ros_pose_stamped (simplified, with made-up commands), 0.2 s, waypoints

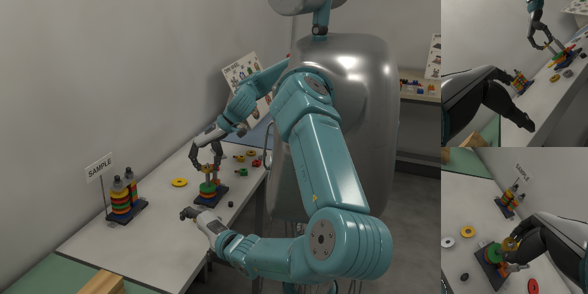R 353 -19 128, 0 1 -100, 96 29 0, 34, tips 15 21 124, 21 69 125, 4 69 125. L 274 250 82, 55 -33 -77, -66 40 -64, 96, tips 15 12 123, 21 -106 124, 4 -106 125. Base. Camera -36 970 710, 30 -85 -44, -94 -33 0
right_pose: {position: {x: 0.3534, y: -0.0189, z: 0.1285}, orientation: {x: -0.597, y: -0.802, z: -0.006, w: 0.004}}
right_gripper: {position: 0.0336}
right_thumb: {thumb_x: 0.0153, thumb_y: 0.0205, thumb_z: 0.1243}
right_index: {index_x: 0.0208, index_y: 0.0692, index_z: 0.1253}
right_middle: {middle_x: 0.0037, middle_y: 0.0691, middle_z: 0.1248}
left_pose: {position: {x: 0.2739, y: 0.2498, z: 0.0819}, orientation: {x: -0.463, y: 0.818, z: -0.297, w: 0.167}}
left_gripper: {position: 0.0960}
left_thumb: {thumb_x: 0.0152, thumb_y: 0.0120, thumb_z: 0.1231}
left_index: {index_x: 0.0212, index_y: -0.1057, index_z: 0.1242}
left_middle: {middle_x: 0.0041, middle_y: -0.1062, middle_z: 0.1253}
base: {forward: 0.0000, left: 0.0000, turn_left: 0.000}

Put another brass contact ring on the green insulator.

right_pose: {position: {x: 0.3534, y: -0.0189, z: 0.1224}, orientation: {x: -0.596, y: -0.803, z: -0.001, w: -0.003}}
right_gripper: {position: 0.0187}
right_thumb: {thumb_x: 0.0160, thumb_y: 0.0287, thumb_z: 0.1231}
right_index: {index_x: 0.0204, index_y: 0.0634, index_z: 0.1242}
right_middle: {middle_x: 0.0039, middle_y: 0.0667, middle_z: 0.1240}
left_pose: {position: {x: 0.2738, y: 0.2498, z: 0.0818}, orientation: {x: -0.469, y: 0.814, z: -0.297, w: 0.169}}
base: {forward: -0.0001, left: 0.0000, turn_left: 0.000}
